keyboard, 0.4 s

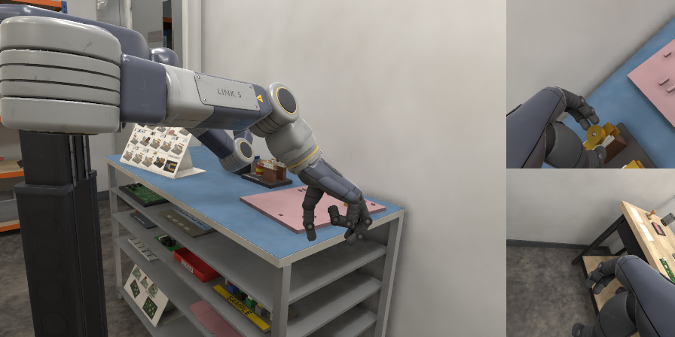R 143 253 553, 0 100 0, 100 0 -3, 49, tips 15 14 125, 24 79 126, 6 78 125, -10 40 66, -21 40 60. L 135 316 1420, 1 100 1, -85 1 -52, 30, tips 16 -25 124, 24 -70 126, 7 -70 126, -9 -40 59, -22 -41 54. Base. Camera 428, 1 25 97, 100 -4 0

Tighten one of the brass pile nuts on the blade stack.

L> d1 r1 q45 z4 thumb -1 0 0 index 0 1 0 ring 0 1 3 little 1 2 3
